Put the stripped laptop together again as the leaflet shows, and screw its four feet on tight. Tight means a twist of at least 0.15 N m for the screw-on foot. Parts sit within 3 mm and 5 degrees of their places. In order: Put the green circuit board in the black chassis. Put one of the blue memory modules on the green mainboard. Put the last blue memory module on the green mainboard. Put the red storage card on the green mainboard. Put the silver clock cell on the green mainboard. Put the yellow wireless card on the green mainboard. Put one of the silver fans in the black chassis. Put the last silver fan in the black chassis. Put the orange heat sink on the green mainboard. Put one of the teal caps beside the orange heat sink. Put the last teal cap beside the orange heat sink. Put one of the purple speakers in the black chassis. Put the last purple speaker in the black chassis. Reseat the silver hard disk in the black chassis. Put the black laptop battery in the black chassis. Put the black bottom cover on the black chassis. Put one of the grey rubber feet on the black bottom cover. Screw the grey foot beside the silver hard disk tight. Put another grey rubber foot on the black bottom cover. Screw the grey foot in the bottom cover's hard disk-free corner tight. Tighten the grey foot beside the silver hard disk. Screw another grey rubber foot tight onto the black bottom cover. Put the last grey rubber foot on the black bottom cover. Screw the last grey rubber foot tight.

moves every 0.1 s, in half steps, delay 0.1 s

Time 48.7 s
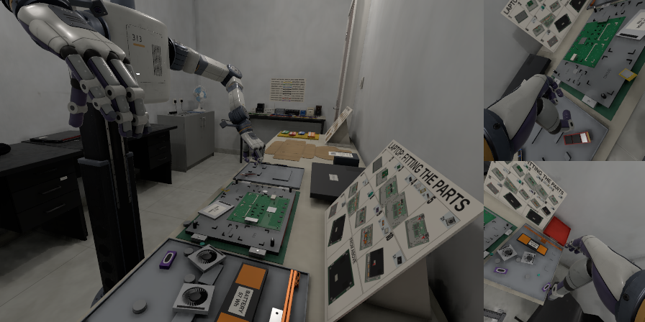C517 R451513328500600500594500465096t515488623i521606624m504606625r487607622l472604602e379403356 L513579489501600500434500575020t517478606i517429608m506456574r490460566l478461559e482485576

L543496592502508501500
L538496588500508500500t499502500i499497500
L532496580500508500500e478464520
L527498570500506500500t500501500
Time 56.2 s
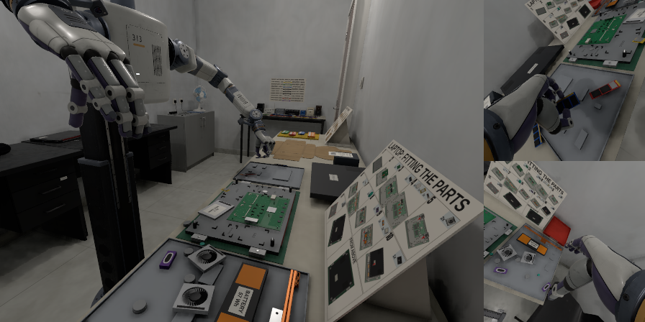C517 R451513328500600500594500465096t515488623i521606624m504606625r487607622l472604602e379403356 L525583517494598482440511579014t517474607i518434607m506455562r490457556l478459551e466488586

L486498446503490500500
L489498451502490501500
L491498455502492501500
L490498460503492500500t500496497i500504499
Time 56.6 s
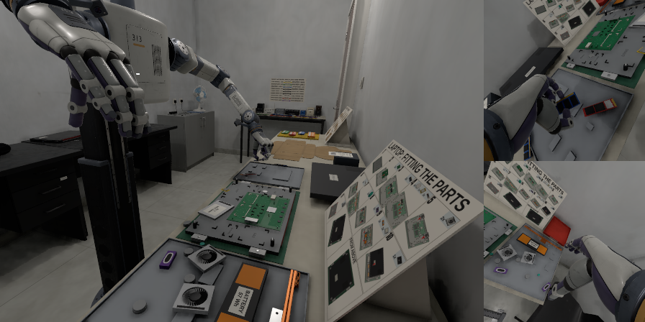C517 R451513328500600500594500465096t515488623i521606624m504606625r487607622l472604602e379403356 L522582506495599483434509575014t517474607i518434607m506455562r490457556l478459551e469488584

L490498460503492500500
L487500450503490500500
L484502429503486500500e504554480
L481502414506482500500
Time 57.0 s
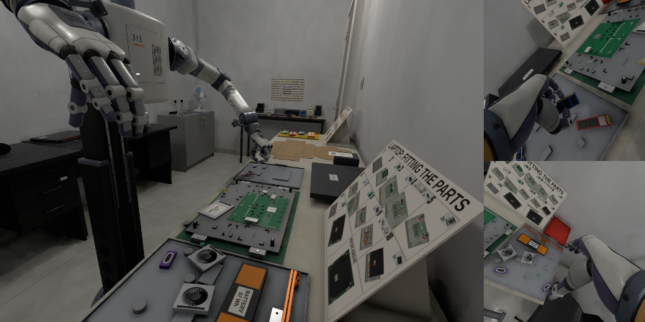C517 R451513328500600500594500465096t515488623i521606624m504606625r487607622l472604602e379403356 L520582496496599485430508571014t517473607i517434608m506455562r490457556l478459551e470496581

L482500406506480500500
L481498408504480498500
L479494404504482498500
L479494407506482500500
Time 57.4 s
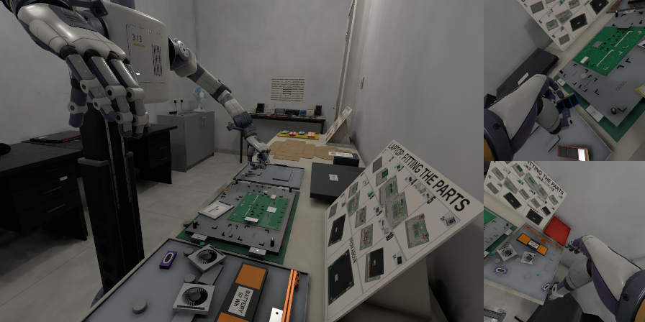C517 R451513328500600500594500465096t515488623i521606624m504606625r487607622l472604602e379403356 L516582476498599488421506561014t517473607i517434608m506455562r490457556l478459551e471514571

L476496404506482500500
L476498401506482500500e512578405
L476500401506482500500
L478502405507482498500
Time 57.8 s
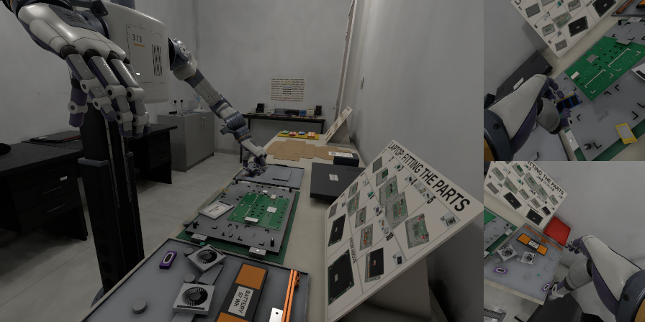C517 R451513328500600500594500465096t515488623i521606624m504606625r487607622l472604602e379403356 L511581456500600492413504550014t517473606i517433608m506455562r490457556l478459551e473531552

L477504407506482500500
L477508407506484500500e501544391
L475516408503490500500
L474522407501494498500
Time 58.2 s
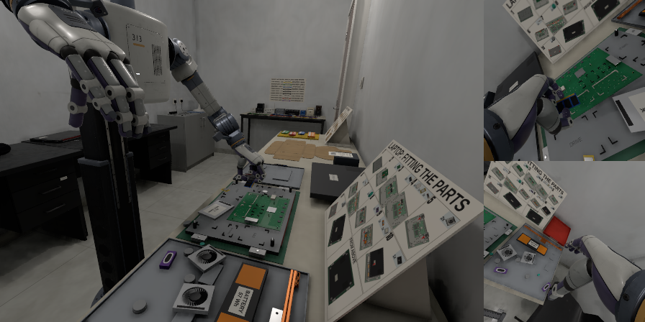C517 R451513328500600500594500465096t515488623i521606624m504606625r487607622l472604602e379403355 L507582436500600496408502539014t517473606i517433608m506455562r490457556l478459551e473541529

L471528413
L472530419
L479530435e491508437
L488530456500500500500
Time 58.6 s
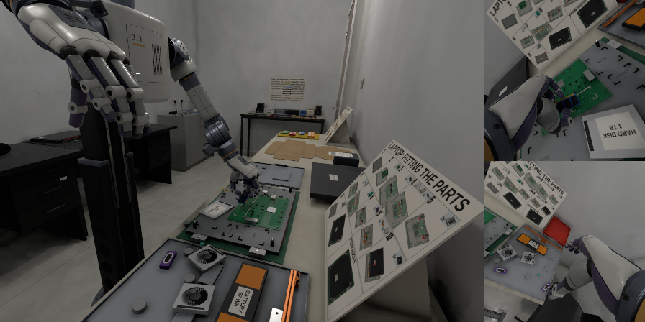C517 R451513328500600500594500465096t515488623i521606624m504606625r487607622l472604602e379403355 L501588418501600496407502537014t517473606i517433608m506455562r490457556l478459551e470545512

L497530479
L501526496t500498499i501506498
hold
hold
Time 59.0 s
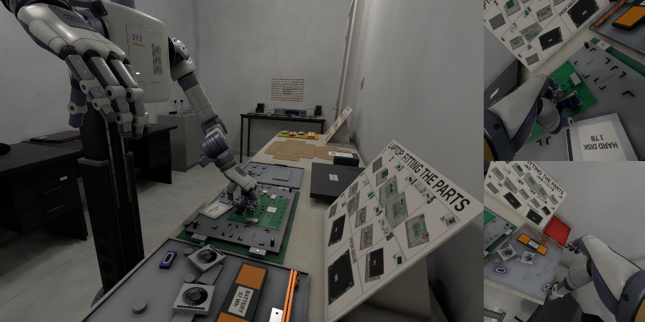C517 R451513328500600500594500465096t515488623i521606624m504606625r487607622l472604602e379403355 L500594414501600496407502537014t517473606i517434608m506455562r490457556l478459551e469545509

hold
hold
hold
L502502501500498500500
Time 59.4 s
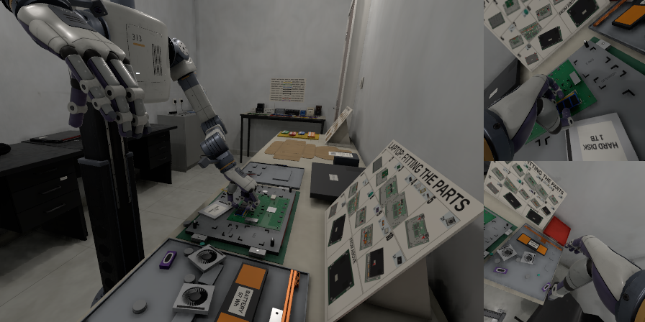C517 R451513328500600500594500465096t515488623i521606624m504606625r487607622l472604602e379403355 L500594414501600496407502537014t518473606i517434608m506455562r490457556l478459551e469545509

L503504500499494502500
L504506498497492500500
Lt500496498i501507497
L501504498t500497499i500504499
